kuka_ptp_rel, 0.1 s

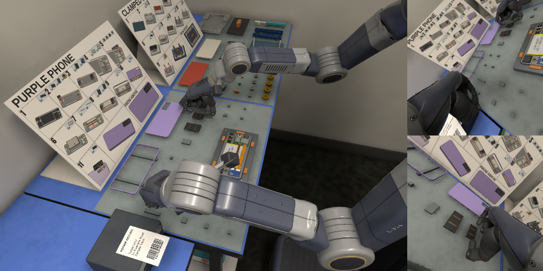R joints 27 38 -57 78 14 -68 31, 595 -140 15, -1 0 -100, 100 0 -1, 24, tips 16 20 107, 16 74 108, 6 43 74, -10 40 66, -22 39 60. L joints 13 27 3 91 26 -91 -42, 531 231 71, 0 0 -100, -84 54 0, 0, tips 18 -40 106, 19 -51 107, 7 -44 64, -10 -43 57, -22 -41 52. Torso joints 581. Base. Camera 346 537 636, 23 -67 -71, -95 -30 -3

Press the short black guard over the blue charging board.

R: GRIP(23.8)
